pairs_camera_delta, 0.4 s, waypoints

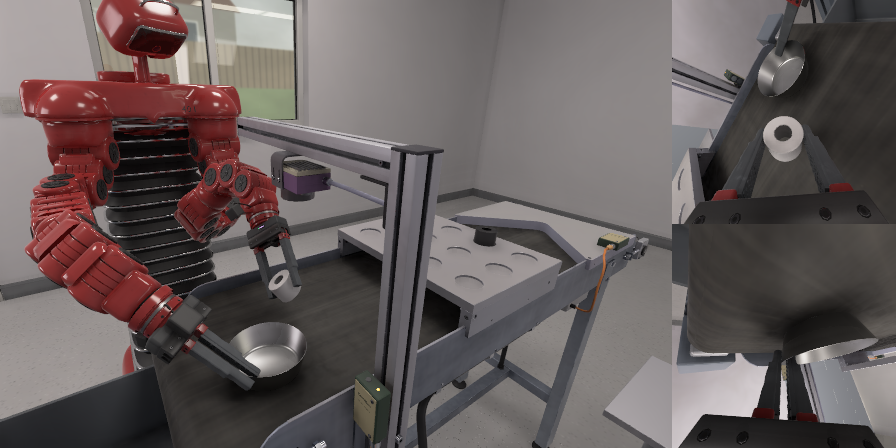R -126 217 490, 79 61 9, 35 -56 75, 6. L -101 122 665, 33 87 -37, -83 46 33, 49. Camera 1235, 2 -93 -35

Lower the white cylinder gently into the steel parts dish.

R: position x=+0 y=+0 z=+0 rotation rx=-0.1 ry=+0.0 rz=-0.1 grip=+1 | L: position x=-35 y=+4 z=-30 rotation rx=-11.9 ry=-20.6 rz=+14.4 grip=-10
